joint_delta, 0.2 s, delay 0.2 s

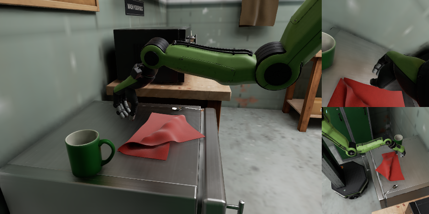R joints 23 14 77 -66 21, 610 -298 82, 0 0 -100, 92 -39 0, 18, tips 15 30 124, 21 64 125, 4 64 125, -13 64 122. Torso joints 854. Camera 389 282 354, 18 -91 -37, -98 -19 -2

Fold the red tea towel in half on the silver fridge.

R493509499511512508t500495500i500505500m500505500r500506500
